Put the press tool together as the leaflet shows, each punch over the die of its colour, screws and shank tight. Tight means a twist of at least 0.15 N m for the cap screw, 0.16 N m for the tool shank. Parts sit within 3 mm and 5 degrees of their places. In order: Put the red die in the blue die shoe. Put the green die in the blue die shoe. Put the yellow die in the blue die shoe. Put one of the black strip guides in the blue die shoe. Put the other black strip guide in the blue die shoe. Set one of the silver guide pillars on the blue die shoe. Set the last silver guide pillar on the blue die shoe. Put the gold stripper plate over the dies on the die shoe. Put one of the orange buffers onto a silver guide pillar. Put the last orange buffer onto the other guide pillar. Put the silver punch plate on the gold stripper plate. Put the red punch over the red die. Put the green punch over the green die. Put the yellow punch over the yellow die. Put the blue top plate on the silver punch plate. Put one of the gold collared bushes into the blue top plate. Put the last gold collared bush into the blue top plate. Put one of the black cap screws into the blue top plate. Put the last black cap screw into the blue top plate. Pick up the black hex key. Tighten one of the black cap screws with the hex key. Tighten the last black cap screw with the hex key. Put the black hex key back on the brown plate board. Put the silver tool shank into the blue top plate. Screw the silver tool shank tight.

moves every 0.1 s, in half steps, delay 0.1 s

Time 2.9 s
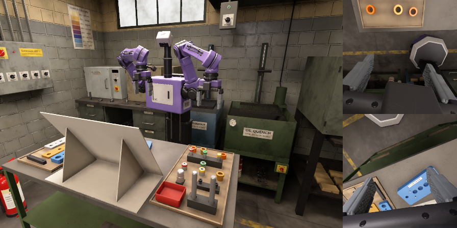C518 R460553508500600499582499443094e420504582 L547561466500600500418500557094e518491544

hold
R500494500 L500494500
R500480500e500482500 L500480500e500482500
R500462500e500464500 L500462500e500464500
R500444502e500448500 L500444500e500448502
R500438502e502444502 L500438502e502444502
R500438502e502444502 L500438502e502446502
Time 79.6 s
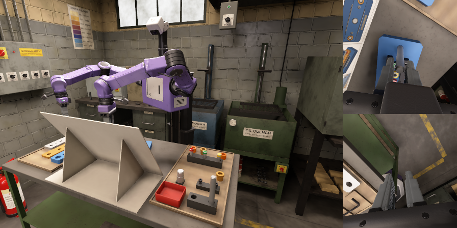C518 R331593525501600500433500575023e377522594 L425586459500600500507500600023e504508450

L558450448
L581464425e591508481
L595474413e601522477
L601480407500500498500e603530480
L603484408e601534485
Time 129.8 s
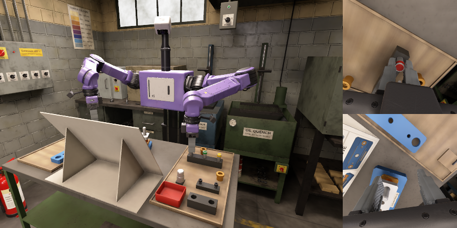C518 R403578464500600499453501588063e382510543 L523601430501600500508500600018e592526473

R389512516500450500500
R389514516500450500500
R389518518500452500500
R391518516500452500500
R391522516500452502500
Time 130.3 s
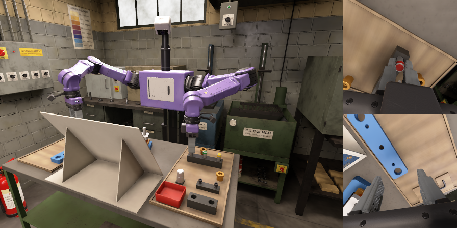C518 R379581467501600500425501566063e377514549 L523601430501600500508500600018e592526473

R389526516500452502500
R385534518500458502500
R385540518500468500500
R403544517500480500500
R430544512
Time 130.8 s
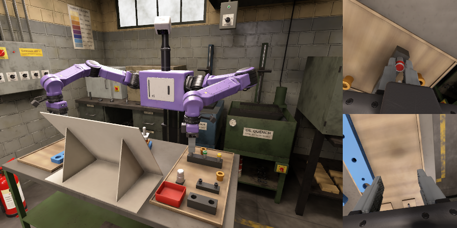C518 R355588470501600500408500540063e373519551 L523601430500600500508500600018e592526473

R462530507
R484514501
hold
R500500500
hold
L500498500
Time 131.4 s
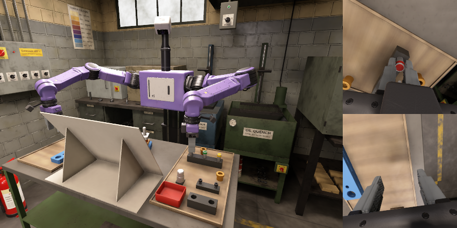C518 R348593472500600500407500537063e372523550 L523601430500600500508500600018e592526473

L500482500
L498462500
L490438498
L478426495
L446428488
L419438483e431448468
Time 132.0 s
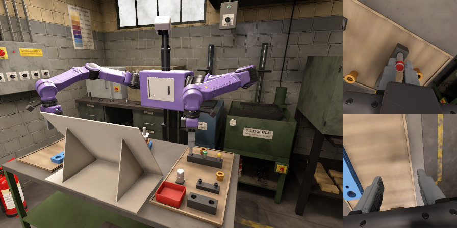C518 R349593471500600500407500537063e372523550 L522593429500600500508500600018e591523474

L391450482
L378458488
L372462500
L372466512
L373468526e399470482
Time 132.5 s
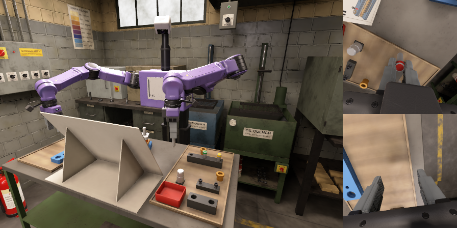C518 R348593471500600500407500537063e372523550 L501581426501600501508499600018e572512466

L375472540e404476489
L380476554
L388480566
L395486578
L405490591e429478514
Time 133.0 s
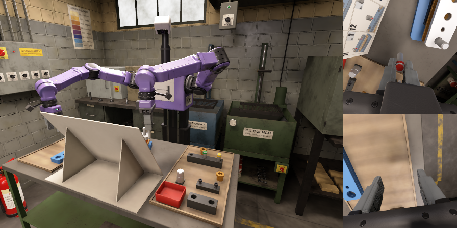C518 R348593471500600500407500537063e372523550 L474576435501600500508500600018e551505464

L417498595e437482514
L431506592e445488514
L449514572
L468520551
L483516525
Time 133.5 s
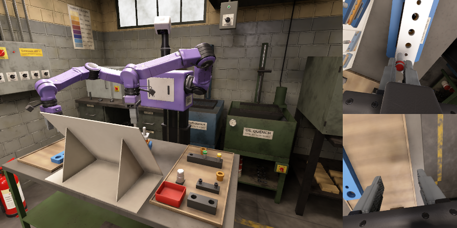C518 R348593472500600500407500537063e372523550 L457576454501600500508500600018e537501467

hold
L500502502
hold
hold
L500506502498500502500
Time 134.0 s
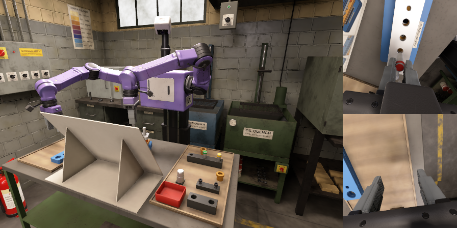C518 R348593471500600500407500537063e372523550 L455578457501600500508500600018e535501468

L500512502
L500520502498500502500
L500522500
L500528500
L500534500
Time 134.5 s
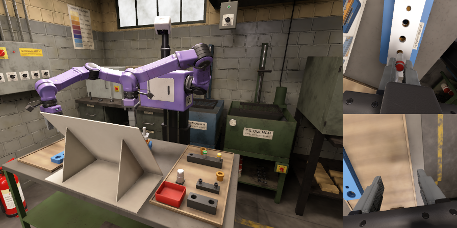C518 R348593471500600500407500537063e372523550 L455581457500600499508501600018e535502467

L500548502
L502556500e492524486
L502552502e492524486
L502540500
L500522500
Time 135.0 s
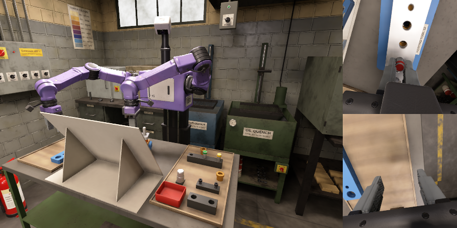C518 R348593471500600500407500537063e372523550 L455590457500600499508501600018e533505465

hold
hold
hold
hold
L500502500500500500510
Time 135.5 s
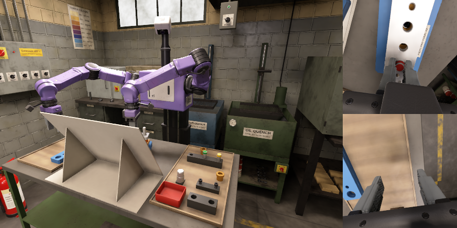C518 R348593472500600500407500537063e372523550 L455593457499600499508501600017e533507464

L502502500500500500508
hold
hold
L500488500
L500468500
L512444494
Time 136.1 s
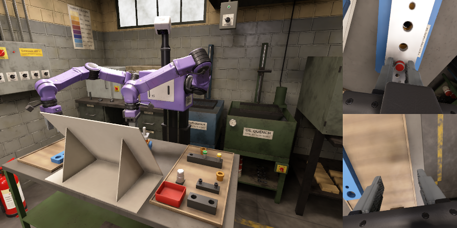C518 R348593472500600500407500537063e372523550 L455593457500600499508501600025e533507464

L537422485
L567418474e580472511
L597428463e604482508
L618448454e618496506
L628468446e622506508
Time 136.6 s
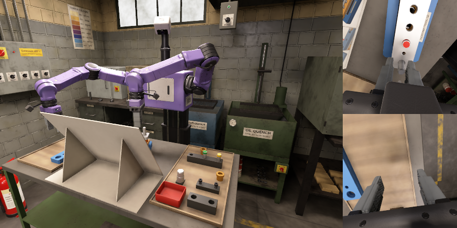C518 R348593472500600500407500537063e372523550 L464579454499600499508501600025e544501467

L632484445500498498505e620518510
L632494447e618530514
L634504447
L634512447502500498500
L634520447
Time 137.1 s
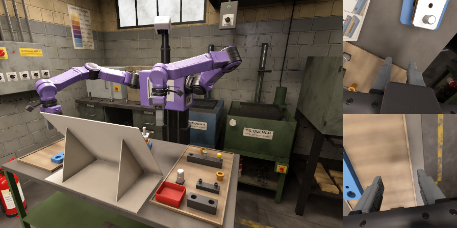C518 R348593472500600500407500537063e372523550 L491575442499600499507501600030e570505469

L634526447e593562525
L632534449e587570527
L630542448e579576529
L622550452e567574528
L612560456e555572526
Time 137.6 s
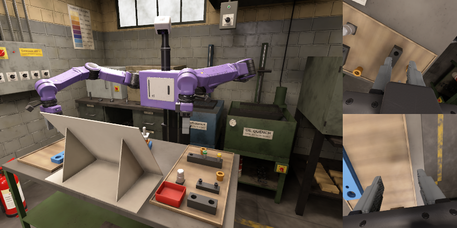C518 R348593471500600500407500537063e372523550 L519580431499600500507500600030e591519475

L589564465e541562521
L561564476
L534548487
L514528494
L504510498500500498500
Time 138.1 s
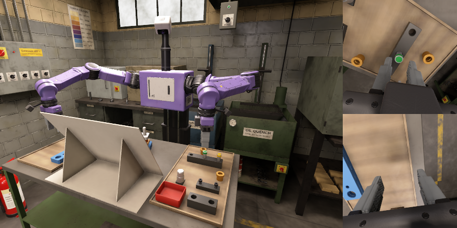C518 R349593471500600500407500537063e372523550 L536592424499600500507500600030e600531480

L500502500
hold
hold
L500516500
L500532500
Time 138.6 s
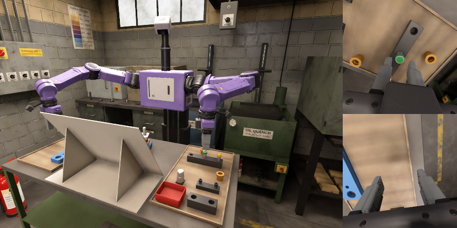C518 R348593471500600500407500537063e372523550 L537594424500600500507500600030e599531479

L500542500
L500538500
L500524500
hold
hold
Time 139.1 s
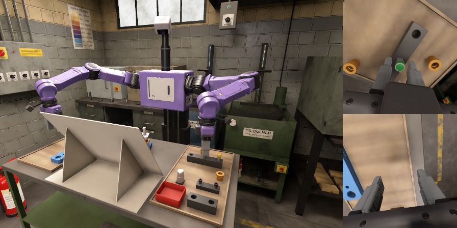C518 R348593471500600500407500537063e372523550 L537601424500600500507500600030e599531479

hold
L500500500500500500469
L500500500
hold
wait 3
L500480500
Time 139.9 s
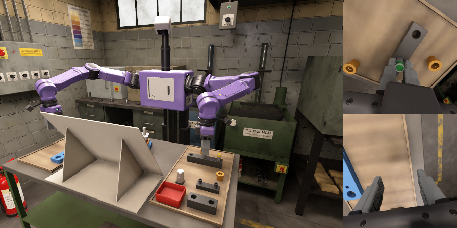C518 R348593471500600500407500537063e372523550 L537601424500600500507500600018e599532479

L498460500
L490438502
L476428503
L444432506
L412440509
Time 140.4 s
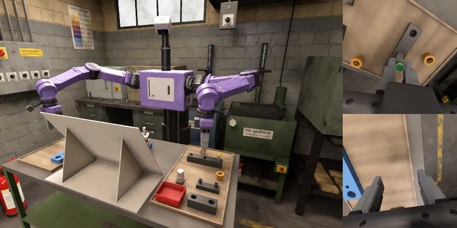C518 R349593471500600500407500537063e372523550 L535591424500600500507500600018e599529479

L385456514e425432457
L373462518
L369468523
L369470525
L369474531e401452471
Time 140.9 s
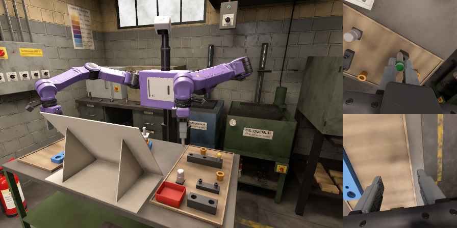C518 R348593471500600500407500537063e372523550 L510582427501600500507499600018e583515471

L369476533e399460474
L369480539e399466480
L370482544e396470486
L372482548e396474492
L374484552e394478498
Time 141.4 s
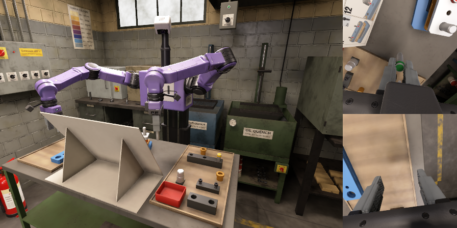C518 R348593471500600500407500537063e372523550 L483577435501600500507500600018e561506466

L376486554e394482504
L378490560e394488508
L380492562e396492512
L382494566e395496518
L388500566e399502521
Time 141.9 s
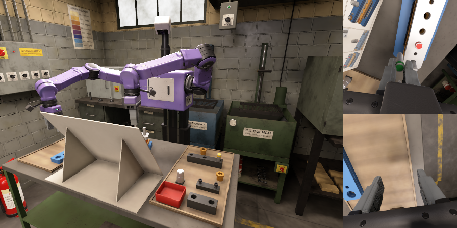C518 R348593471500600500407500537063e372523550 L457575447501600500507500600018e538502466

L398508562e409508523
L422516551e429512518
L447520534e452512512
L473516517e474508505
Le490504502
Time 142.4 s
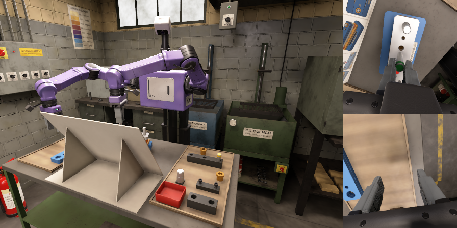C518 R348593472500600500407500537063e372523550 L438577458501600500507500600018e520503471

hold
hold
hold
L500510502498500502500
L498520500498500504500
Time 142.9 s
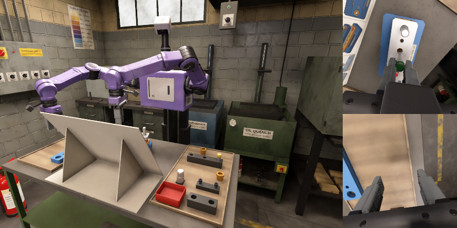C518 R348593472500600500407500537063e372523550 L438578458500600500507500600018e519504471

L500530500
L500534498
L500548500
L500560500e492526486
L500560502
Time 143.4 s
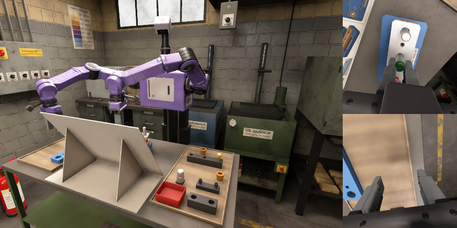C518 R348593471500600500407500537063e372523550 L438585458498600499507501600018e518505470

L500548500
L502528500
hold
hold
hold
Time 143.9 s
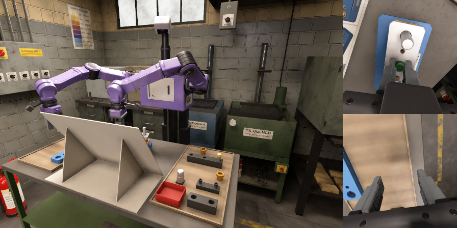C518 R348593471500600500407500537063e372523550 L438593458498600499507501600017e517509468

hold
L500502500500500500510
L500502500500500500508
hold
hold
L502490500
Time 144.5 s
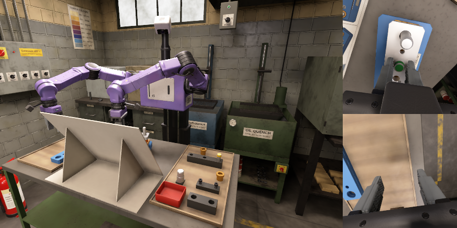C518 R348593472500600500407500537063e372523550 L438593458498600499507501600026e517510468

L506472496
L525460485
L551458468
L582466449e583484481
L606476438
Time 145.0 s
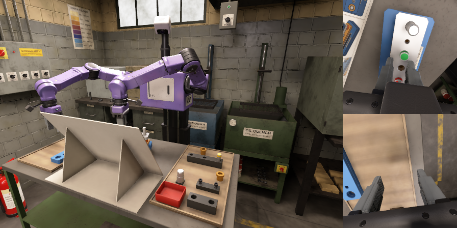C518 R348593472500600500407500537063e372523550 L442587455498600499507501600025e521506468

L618484432
L624490432
L626494434500500498505e612506490
L628496438e612512494
L630498440e612518500
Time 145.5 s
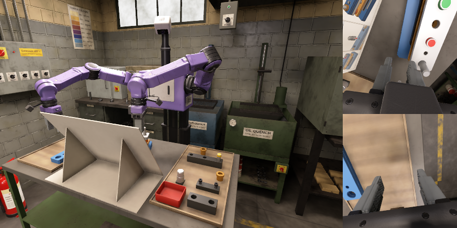C518 R348593472500600500407500537063e372523550 L468584441498600499507501600030e544505464

L634500443e608518508
L634502447e606522514
L636504451500500496500e603528518
L636506455
L638508459
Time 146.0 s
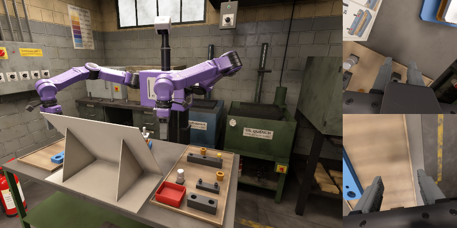C518 R348593471500600500407500537063e372523550 L496584430498600499507501600030e568509466

L639510461
L639512465e593552537
L639514467e589562539
L639518471500500496500e585570543
L637520475
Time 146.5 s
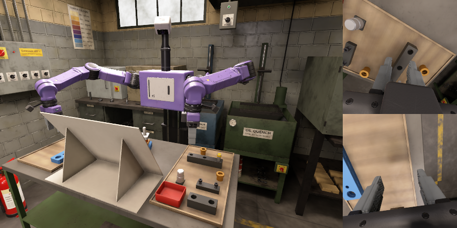C518 R348593472500600500407500537063e372523550 L525587422498600499507501600030e589519473

L633526479
L613528484
L584532489
L550526494
L524516497
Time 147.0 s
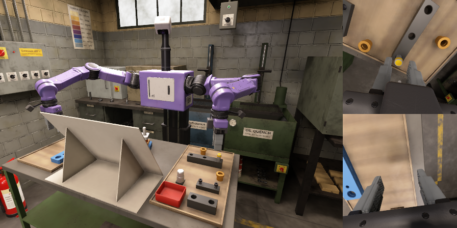C518 R349593472500600500407500537063e372523550 L549592418499600499507501600030e603534482

L508506498
hold
hold
hold
L500516500
L500532500502500500500
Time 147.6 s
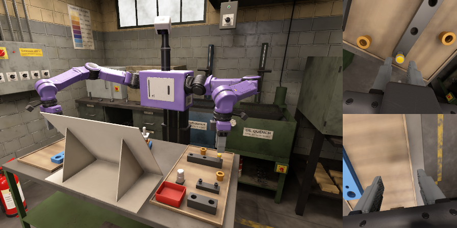C518 R348593472500600500407500537063e372523550 L551594418500600499507501600030e604536483

L500542502
L502538500
L500524500
hold
hold
